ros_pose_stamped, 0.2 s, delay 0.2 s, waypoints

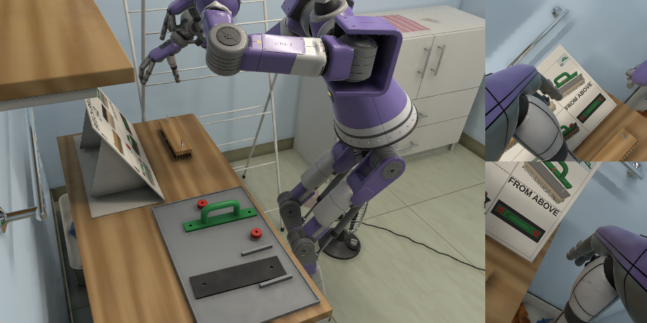R 556 -234 137, 10 2 -99, 96 27 10, 96, tips 15 -12 123, 21 106 124, 4 106 125, -13 107 122. L 477 -84 343, 0 0 -100, -100 0 0, 72, tips 15 12 123, 15 -105 124, 6 -44 74, -10 -40 66. Base. Camera 484 1176 791, -13 -81 -58, -99 13 4
right_pose: {position: {x: 0.5564, y: -0.2342, z: 0.1373}, orientation: {x: 0.604, y: 0.796, z: 0.040, w: 0.032}}
right_gripper: {position: 0.0960}
right_thumb: {thumb_x: 0.0150, thumb_y: -0.0120, thumb_z: 0.1231}
right_index: {index_x: 0.0211, index_y: 0.1057, index_z: 0.1242}
right_middle: {middle_x: 0.0040, middle_y: 0.1062, middle_z: 0.1253}
right_ring: {ring_x: -0.0125, ring_y: 0.1067, ring_z: 0.1216}
left_pose: {position: {x: 0.4772, y: -0.0843, z: 0.3432}, orientation: {x: 0.707, y: -0.707, z: 0.000, w: 0.001}}
left_gripper: {position: 0.0721}
left_thumb: {thumb_x: 0.0151, thumb_y: 0.0123, thumb_z: 0.1230}
left_index: {index_x: 0.0151, index_y: -0.1055, index_z: 0.1237}
left_middle: {middle_x: 0.0061, middle_y: -0.0440, middle_z: 0.0740}
left_ring: {ring_x: -0.0101, ring_y: -0.0402, ring_z: 0.0662}
base: {forward: 0.0000, left: 0.0000, turn_left: 0.000}

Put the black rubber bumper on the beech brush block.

right_pose: {position: {x: 0.5567, y: -0.2341, z: 0.1381}, orientation: {x: 0.604, y: 0.796, z: 0.040, w: 0.032}}
right_thumb: {thumb_x: 0.0149, thumb_y: -0.0119, thumb_z: 0.1231}
right_index: {index_x: 0.0211, index_y: 0.1056, index_z: 0.1242}
right_middle: {middle_x: 0.0039, middle_y: 0.1062, middle_z: 0.1253}
right_ring: {ring_x: -0.0126, ring_y: 0.1067, ring_z: 0.1216}
left_pose: {position: {x: 0.4645, y: -0.0034, z: 0.3077}, orientation: {x: 0.800, y: -0.600, z: 0.001, w: -0.001}}
left_gripper: {position: 0.0497}
left_thumb: {thumb_x: 0.0151, thumb_y: -0.0028, thumb_z: 0.1246}
left_index: {index_x: 0.0151, index_y: -0.0874, index_z: 0.1215}
left_middle: {middle_x: 0.0061, middle_y: -0.0440, middle_z: 0.0738}
left_ring: {ring_x: -0.0099, ring_y: -0.0400, ring_z: 0.0673}
base: {forward: -0.0004, left: 0.0003, turn_left: 0.000}
